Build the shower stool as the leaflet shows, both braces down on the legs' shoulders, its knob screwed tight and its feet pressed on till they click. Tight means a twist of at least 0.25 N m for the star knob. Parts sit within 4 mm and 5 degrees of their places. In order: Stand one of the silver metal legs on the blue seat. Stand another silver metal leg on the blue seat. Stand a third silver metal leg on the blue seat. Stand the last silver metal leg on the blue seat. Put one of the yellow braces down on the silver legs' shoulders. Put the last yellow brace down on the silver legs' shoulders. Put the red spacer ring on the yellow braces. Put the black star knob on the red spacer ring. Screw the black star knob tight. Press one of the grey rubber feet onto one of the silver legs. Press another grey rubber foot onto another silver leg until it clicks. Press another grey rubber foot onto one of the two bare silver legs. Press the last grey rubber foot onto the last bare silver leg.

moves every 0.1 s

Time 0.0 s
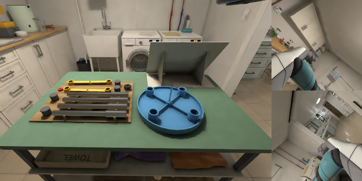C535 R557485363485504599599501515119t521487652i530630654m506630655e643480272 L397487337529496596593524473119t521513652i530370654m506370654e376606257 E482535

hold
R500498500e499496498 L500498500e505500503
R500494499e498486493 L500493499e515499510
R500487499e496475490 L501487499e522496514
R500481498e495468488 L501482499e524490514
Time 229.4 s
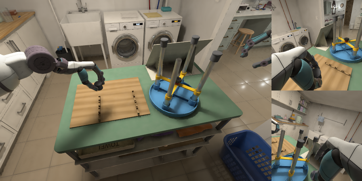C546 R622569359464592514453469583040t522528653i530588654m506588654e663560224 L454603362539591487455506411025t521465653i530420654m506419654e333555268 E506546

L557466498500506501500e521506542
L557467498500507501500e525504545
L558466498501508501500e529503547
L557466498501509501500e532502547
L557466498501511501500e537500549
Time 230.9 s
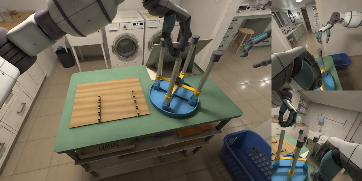C546 R622569359464592514453469583040t522528653i530588654m506588654e663560224 L539553356516595474410504457025t521465653i530420654m506419654e400546332 E506546

L522503499501506500500
L509508500
hold
hold
L499500499500500500500
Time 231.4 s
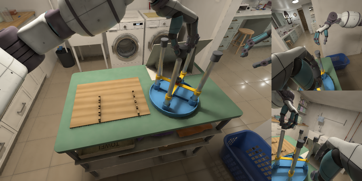C546 R622569359464592514453469583040t522528653i530588654m506588654e663560224 L543555356516595474408504460025t521465653i530420654m506419654e407545334 E506546

L500501499
L499505499498500500500
L498509499496500500500
L498513500496500500500
L499514500
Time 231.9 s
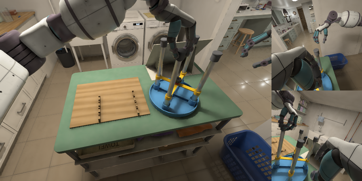C546 R622569359464592514453469583040t522528653i530588654m506588654e663560224 L542559355516594470408502460025t521465653i530420654m506419654e406548333 E506546

L500516500
L500515500
L500512500
L500510500
L500509500
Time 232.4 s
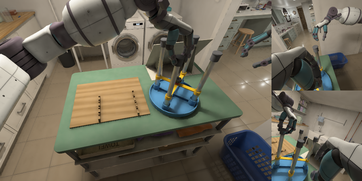C546 R622569359464592514453469583040t522528653i530588654m506588654e663560224 L542565355516594470408502460025t522465652i530420654m506419654e405552333 E506546

L499509500
hold
L500508501
hold
hold
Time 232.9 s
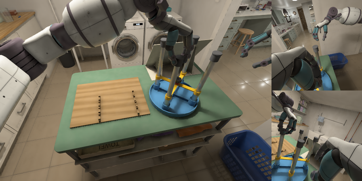C546 R622569359464592514453469583040t522528653i530588654m506588654e663560224 L542565355516594470408503460025t522465652i530420654m506419654e405553333 E506546

Rt500498500i500502500m500502500 L500507500t502483496i499512497m500506499
Rt500495500i500505500m500506500 L500506500t501494499i500504499m500502500
Rt500492500i500508500m500509500 L500505501t500501500i500499500m500499500
Rt500492500i500508500m500508500 L500504501
L500502500t499500500m500499500
L500497500t499500500i500499500m500499500
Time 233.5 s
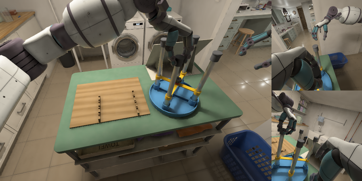C546 R622569359464592514453469583057t521520653i530597654m506597654e663560224 L542566355516594470408502460029t522467653i531418654m506418654e405553332 E506546

L500485500t500502500i500497500m500497500e502488502
L498473499500499500500i500498500m500498500
L486469498503494499500t500505500i500496500m500495500
L470475497506489497500t500508500i499493500m500492500
L456487496508484495500t499510500i499490500m500490500
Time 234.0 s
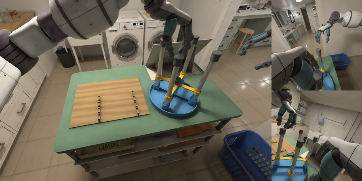C546 R622569359464592514453469583060t521518653i530598654m506598654e662560224 L536555355519595475412505453040t522473653i530412654m506412654e398546331 E506546

L449497495510482494500t500510500i500490500m500490500e437500469
L448504495510480494500t500506500i500493500e436502464
L449505494510480494500
L450505494510480494500
L451504495511481495500
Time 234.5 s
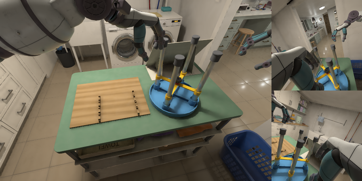C546 R622569359464592514453469583060t521518653i530598654m506598654e663560224 L514556354533594498432523431059t522482653i530402654m506402654e367548313 E506546

L453505495510482495500
L456504495509483496500
L464504496507486496500e471502467
L475503497505490498500
L487502499503494499500
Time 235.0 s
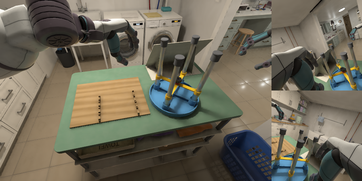C546 R622568359464592514453469583060t521518653i530598654m506598654e663560224 L491557353539589525458541419060t522482653i530402654m506402654e349551295 E506546

hold
hold
hold
hold
hold
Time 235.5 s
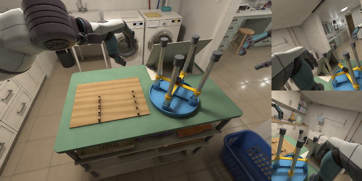C546 R622569359464592514453469583060t521518653i530598654m506598654e663560224 L490557353538588527460542418060t522482653i530402654m506402654e348551294 E506546

hold
hold
hold
hold
hold
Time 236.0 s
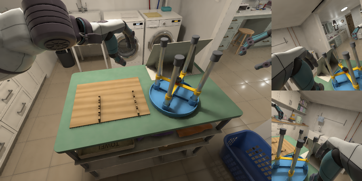C546 R622569359464592514453469583060t521518653i530598654m506598654e663560224 L490557353538589527460542418060t522482653i530402654m506402654e349551294 E506546

done
